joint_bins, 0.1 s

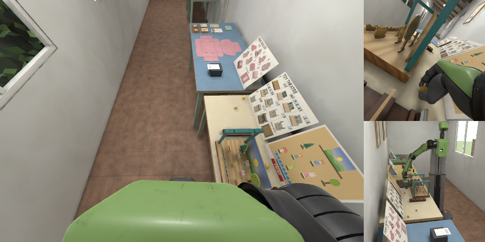R joints -45 44 56 36 42, 117 -512 821, 17 1 -99, 98 4 17, 13, tips 15 32 124, 24 57 125, 5 62 126, -10 40 62. Torso joints 893. Base. Camera 117 2 1632, 51 2 -86, 3 -100 0

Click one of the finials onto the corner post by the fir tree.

127 129 129 128 129 0 128 128 128 128 128 128 128 128 128 128 129 127 136 128 128 128
